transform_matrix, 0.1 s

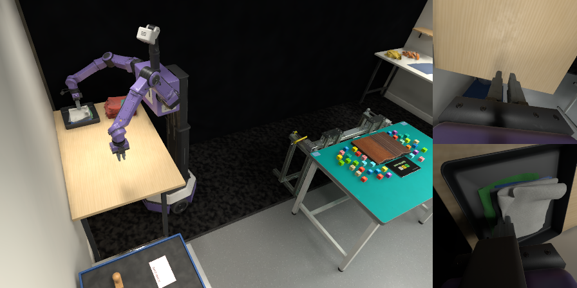R 490 -512 853, 5 32 -95, 13 94 32, 3. L 469 382 1031, 0 -9 -100, -100 6 0, 16. Base. Camera 795 1629 2219, -48 -59 -65, -81 57 8
right matrix: -0.991 0.127 0.046 0.490 0.135 0.939 0.317 -0.512 -0.003 0.320 -0.947 0.853; gripper: 0.003
left matrix: -0.057 -0.998 -0.004 0.469 -0.995 0.057 -0.086 0.382 0.086 -0.001 -0.996 1.031; gripper: 0.016
base: 0.000 0.000 0.000

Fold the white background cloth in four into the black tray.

right matrix: -0.991 0.127 0.045 0.490 0.135 0.939 0.318 -0.512 -0.002 0.321 -0.947 0.854; gripper: 0.020
left matrix: -0.057 -0.998 -0.005 0.469 -0.995 0.057 -0.086 0.381 0.086 0.000 -0.996 1.031
